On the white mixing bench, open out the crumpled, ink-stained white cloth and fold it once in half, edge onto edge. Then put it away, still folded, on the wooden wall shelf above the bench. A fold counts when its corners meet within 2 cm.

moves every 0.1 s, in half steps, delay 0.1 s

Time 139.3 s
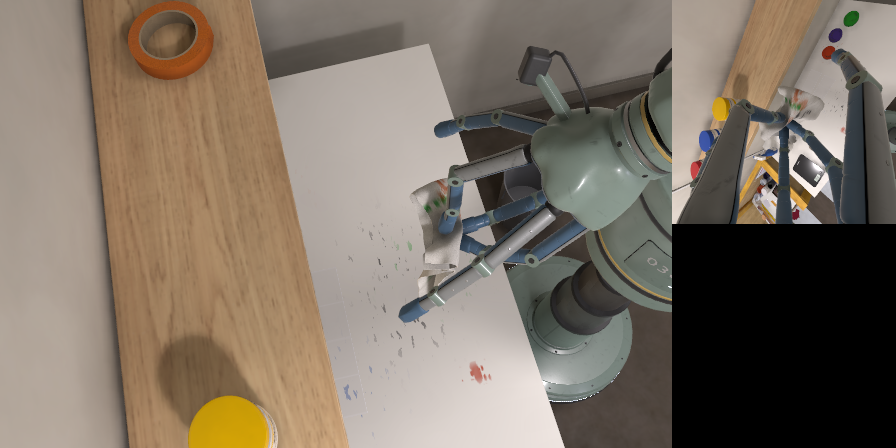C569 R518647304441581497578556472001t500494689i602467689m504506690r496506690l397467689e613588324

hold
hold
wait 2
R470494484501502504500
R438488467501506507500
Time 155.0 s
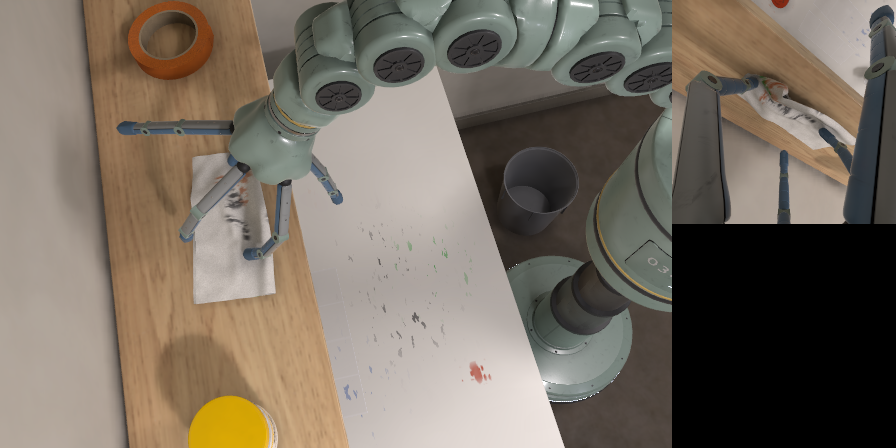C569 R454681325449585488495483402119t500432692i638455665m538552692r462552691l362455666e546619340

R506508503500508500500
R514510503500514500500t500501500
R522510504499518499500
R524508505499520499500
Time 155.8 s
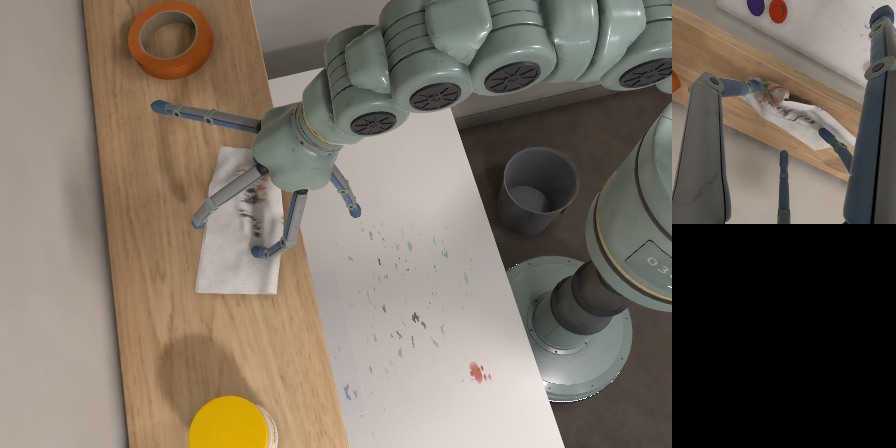C569 R460681328446584501472483405116t500436692i638455665m538552691r462552691l362455666e554613334

R514508503499514499500
R507508502t500498500
hold
hold
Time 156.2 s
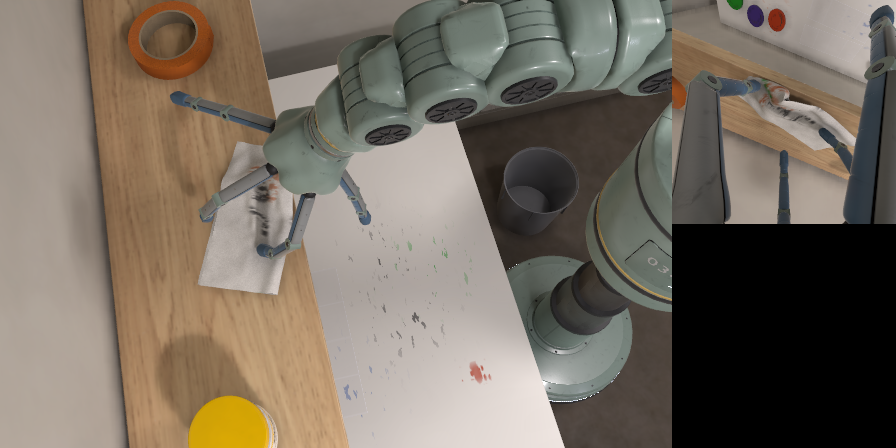C569 R462681328447585504467483407116t500436691i638455665m538552691r462552691l362455666e556612333

R492508497501492499500t500497501
R483510496501484499500m501502500
R476510495499480499500
R475510496499480499500
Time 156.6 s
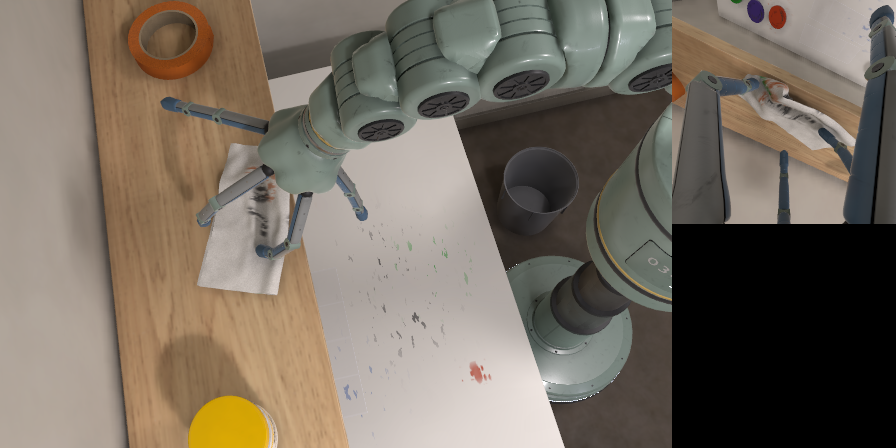C569 R461681327447585500473484405117t500433691i638455665m538552691r462552691l362455666e554613334

R476512495499480499500t500501500
R473512495499480501500m501502501
R472512496499480501500t500502500
R475510496499482501500
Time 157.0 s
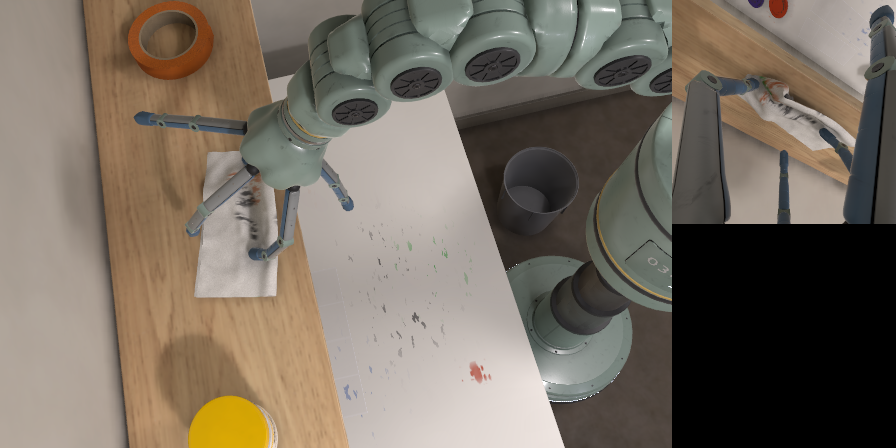C569 R456681326448585492488484402118t500434691i638455665m539553691r462552691l362455666e548617338

R472510493499482501500t500501501
R475512493500482500500t500501501
R483512496500488500500
Rt500501500
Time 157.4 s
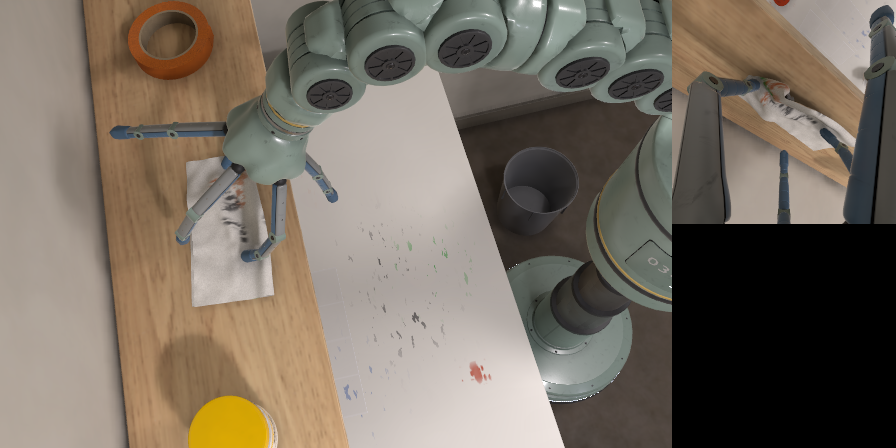C569 R452681325450585486499484401118t500435692i638455665m539554691r462552691l362455666e542622341

Rm499499500
hold
hold
R497494497498500507500m499498501
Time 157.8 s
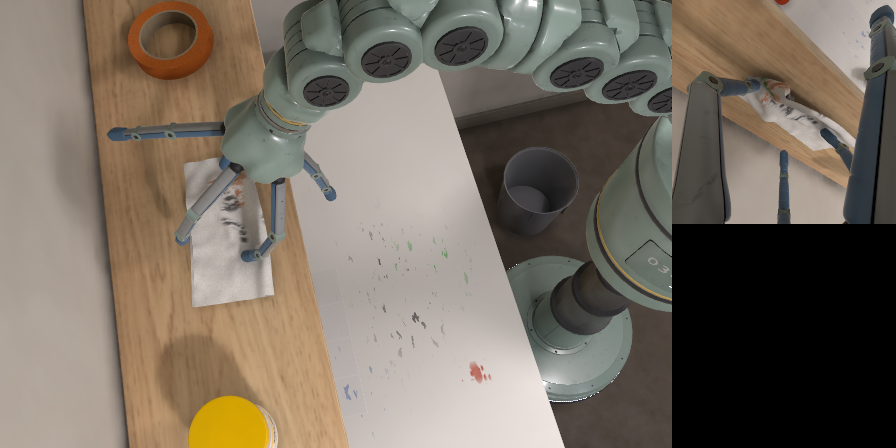C569 R452681325450585486499484401118t500435691i638455665m539554691r462552691l362455666e542622341

R499476499497500511500m498498501
R508456500497498511500
R517444504497498511500t500499500
R529444506498500507500
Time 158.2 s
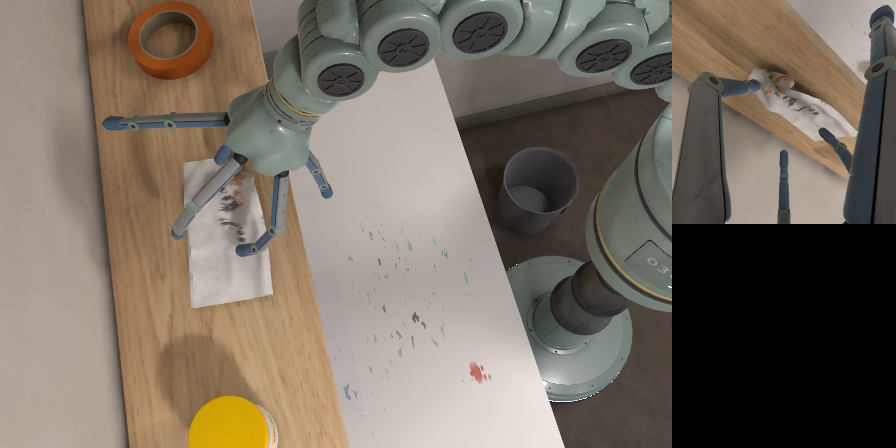C569 R453673325443581484502481402116t500436692i638455665m538552692r462552691l362455666e549615342

R541440509
R552440512500500503500
R552446512
R534466507500500500500
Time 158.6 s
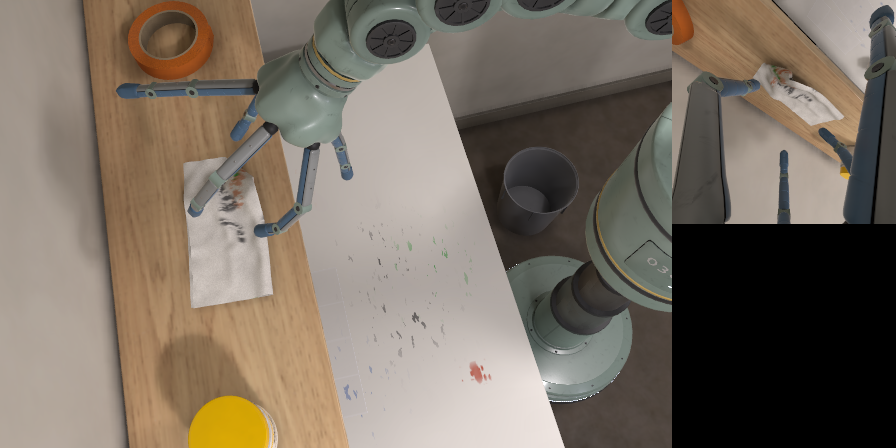C569 R462661327440578483502481402116t500435692i638455665m538552692r462552691l362455666e561605344

R513488502
R497502500
hold
hold
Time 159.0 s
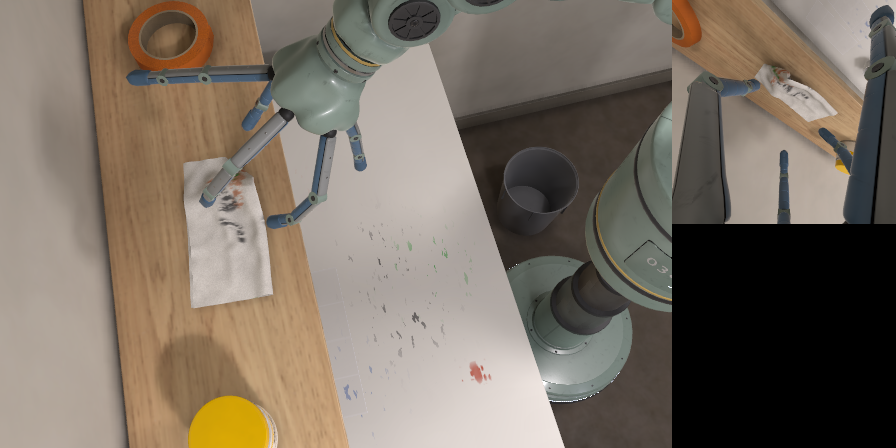C569 R464659327441579484502481402116t500435692i638455665m538552692r462552691l362455666e562604344

R478520491501502499500t500494500m504505500r496505500
R453540481500506497500
R439550475502506496500
R445550475502506496500
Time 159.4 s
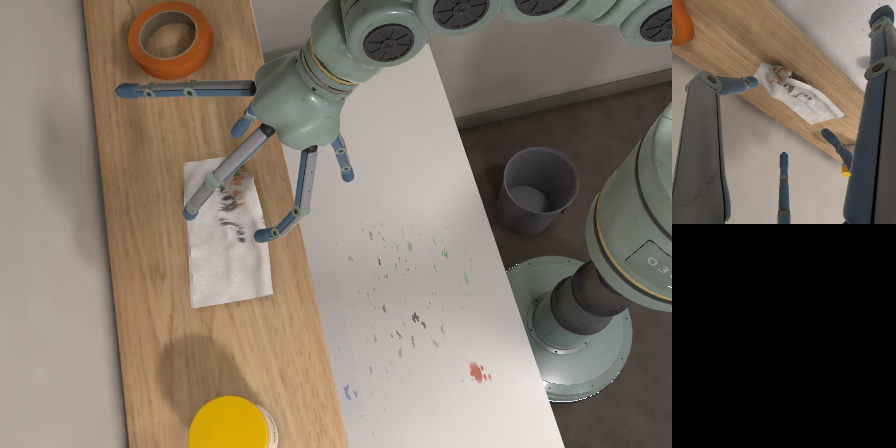C569 R456666324443581486498482402128t500430692i638455665m541557692r459557691l362455666e553611341

R458546481501504499500
R469546487502502496500
R480544493502502493500
R486538497500500494500
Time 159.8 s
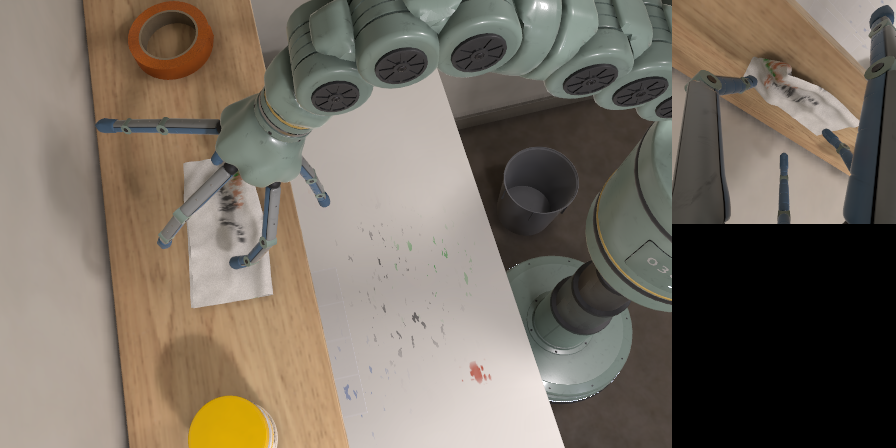C569 R450675322446583488496483402128t500429692i638455665m541557692r459557691l362455666e544620338

R494536500500500494500
R499526501
R499516501
R500508503
